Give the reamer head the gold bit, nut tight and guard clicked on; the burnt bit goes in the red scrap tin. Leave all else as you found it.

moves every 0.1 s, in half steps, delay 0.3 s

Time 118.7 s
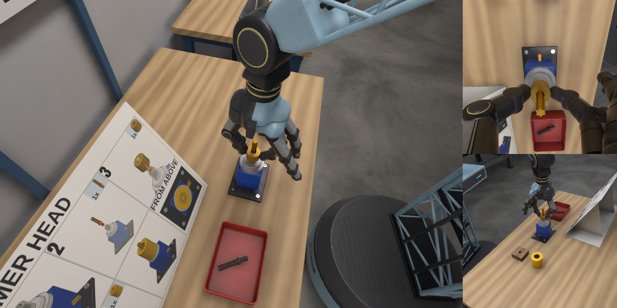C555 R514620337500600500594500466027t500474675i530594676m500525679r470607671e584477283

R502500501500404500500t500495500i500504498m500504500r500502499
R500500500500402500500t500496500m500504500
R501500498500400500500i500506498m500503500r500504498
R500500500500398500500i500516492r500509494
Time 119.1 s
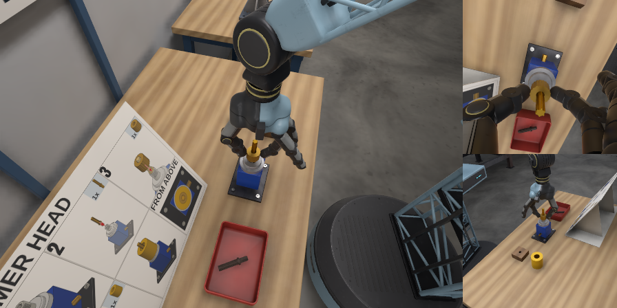C555 R515620337500600500600500503029t500473675i530595676m500526678r470607671e585474287

R500500500498396499500i500519489r500511491
R500498500498396499500i500517488r500510492
R500498500500396500500i500512490r500509493
R502500501500398500500i500508493
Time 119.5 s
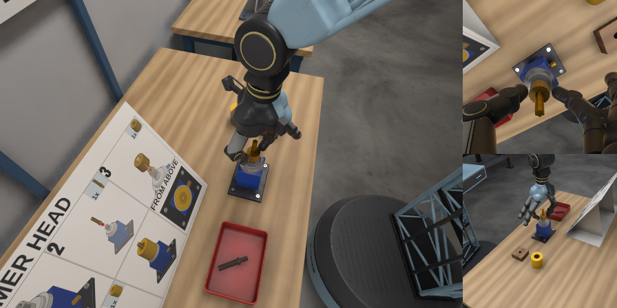C555 R515621337500600500571500570036t500470676i530607670m500529678r470613667e586470298

R500500500498398499500t500499500i500505496r500503497
R500500500498396499500i500503498
R500500500500396500500r500503497
R501500498500398500500r500504496
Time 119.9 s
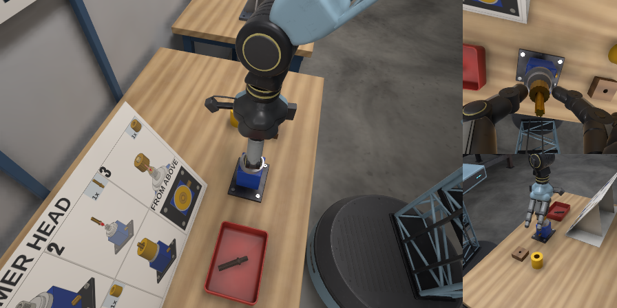C555 R514620337500600501513499599036t500469675i530621659m500529678r470623659e588466308

R500500500498398499500
R501500503498396499500
R502500501498396499500r500503497
R501498498500398500500
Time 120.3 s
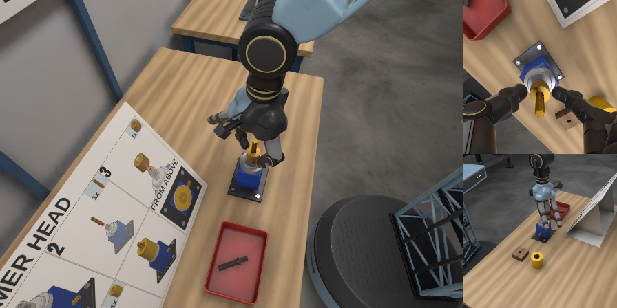C555 R514620337500600501434500575037t500469676i530624657m500529678r470622660e589465318

R500498500500398500500
R500500500500396500500
R500500500498396499500r500503497
R500500500498396499500
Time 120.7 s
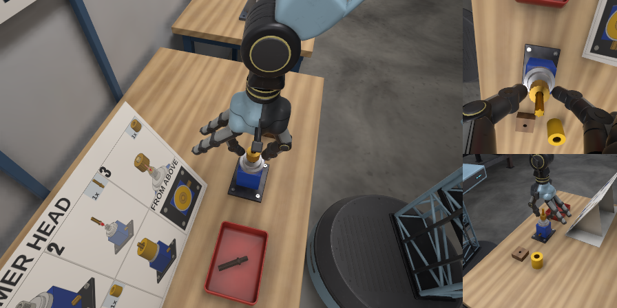C555 R514620337500600500400500508037t500469676i530624657m500529678r470621660e590464328

R499500502500398500500
R502500501500398500500r500503497
R500500500500398500500
R500500500498396499500r500503497
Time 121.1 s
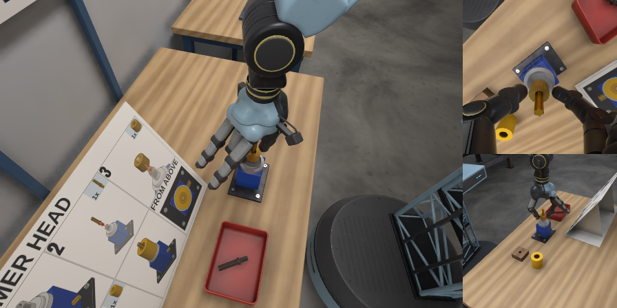C555 R514620337500600500423500437037t500469676i530624657m500529678r470620661e591464337

R500502500498396499500r500503497
R500500500500396500500r500503497
R500500500500398500500r500503497
R500500500500398500500
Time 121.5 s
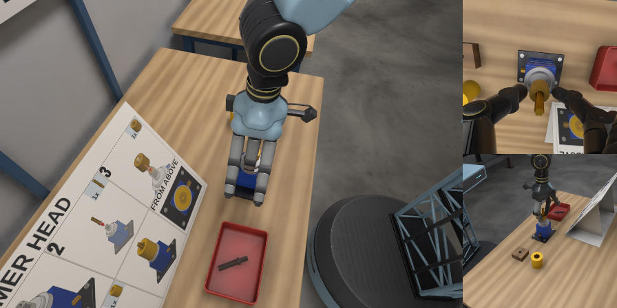C555 R515620337500600500478500402037t500469676i530624657m500529678r470619662e592465347

R500502500500396500500
R500500500498396499500
R501500498498398499500
R500500500499398502500r500506495
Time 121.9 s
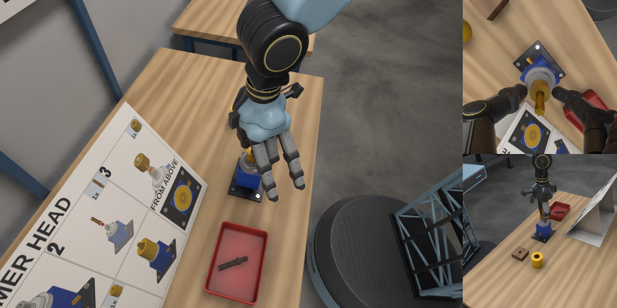C555 R514620337500600500559500419037t500469676i530624657m500529678r470616665e592468357

R500500500499400502500
R500500500500424500500
R499500502500462500500r500505496
Rr500505496
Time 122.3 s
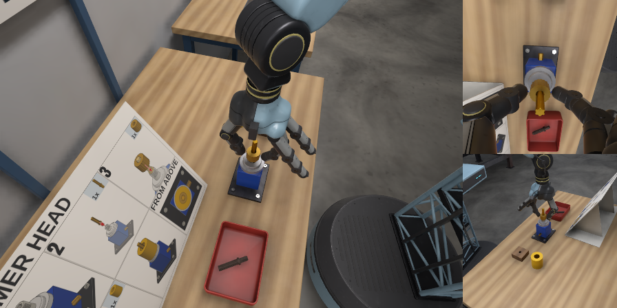C555 R515620337500600500598500482037t500469676i530624657m500529678r470617664e593472368

Rr500505496
Rr500504496
Rt500503500m500496500
R501500498t500506500m500493500
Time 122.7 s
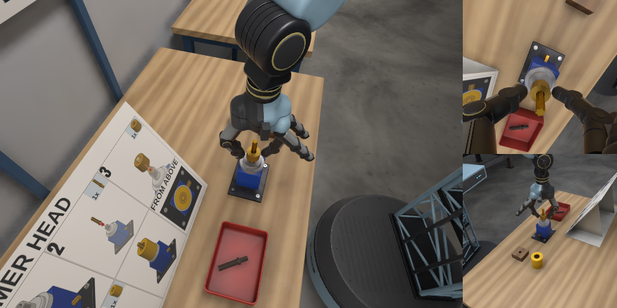C555 R515620337500600500600500508037t500469676i530624657m500529678r470622660e593474373

Rt500509500m500494500
Rt500504500m500495500
Rt500501501m500500499
Rt500509497i500497502m500482494r500502498
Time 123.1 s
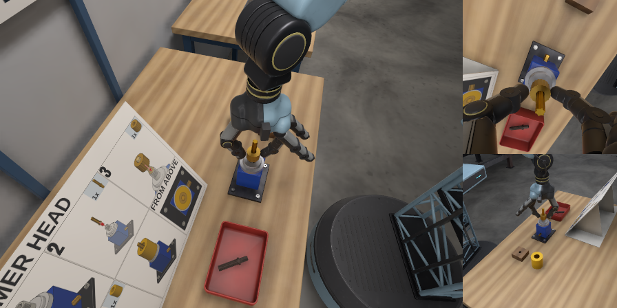C555 R515620337500600500600500508030t500472676i530624657m500525678r470621660e593474373

R500500500500522500500t500520492i500493506m500466485r500499501
R500500500500562500500t500529486i500493506m500455476r500495504
R500500500500592500500i500492506m500457477r500493505
R500498500500602500500t500529487i500492506m500457477r500492506
R500498500500602500500t500528487i500492506r500492505
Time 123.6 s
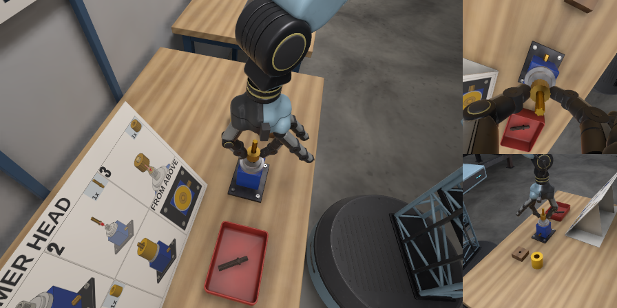C555 R515620337500600500600500502024t500475676i530621660m500523678r470619662e593474372

R500498500500602500500i500492505r500492505
R500498500500602500500i500492505r500493504
R500498500500602500500i500492505r500493504
R500498500501604498500i500492505r500493504
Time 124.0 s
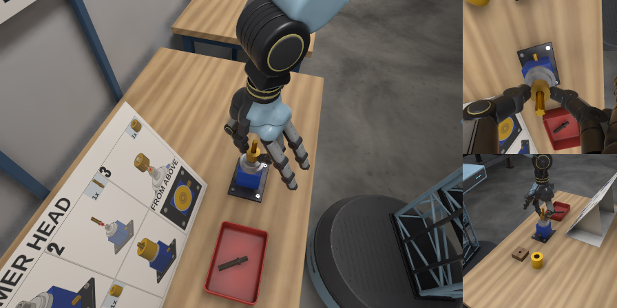C555 R515621337500600500578500437023t500476675i530612667m500522677r470611668e593470362

R500498500503604499500
R501498498502602501500
R501498498502602501500i500499500r500497501
R500498500500602500500
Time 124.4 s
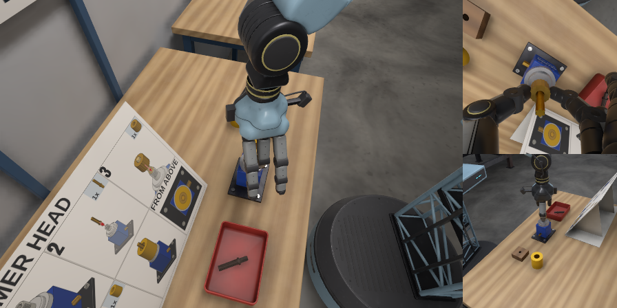C555 R514621337500600499513499401023t500476675i530603673m500522678r470602673e592467352

R500498500500602500500
R501498498500602500500i500498501r500497501
R501498498501602498500
R501498498501602498500
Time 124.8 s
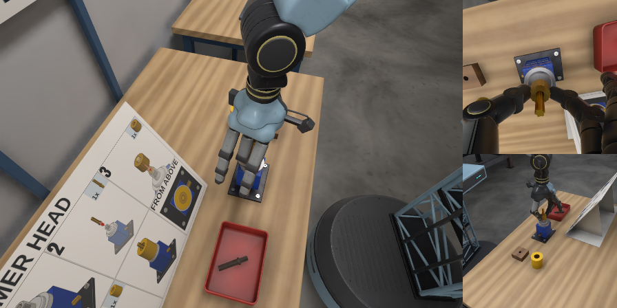C555 R514621337500600500450500414023t500476675i530599675m500522677r470598675e591465342

R500498500502602501500
R500498500502602501500
R498498499500602500500
R498498499500602500500
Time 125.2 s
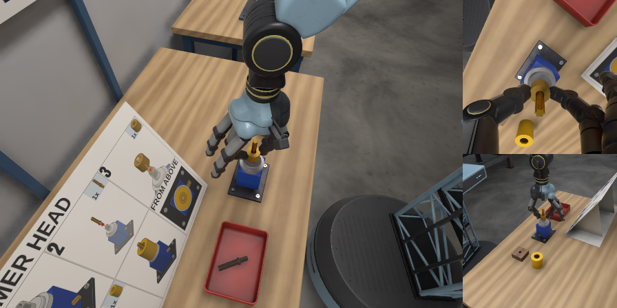C555 R515621337500600499402500480023t500476675i530597676m500522677r470595676e590464333

R498498499500602500500
R498498499500602500500
R498498499500602500500
R498498499501602498500
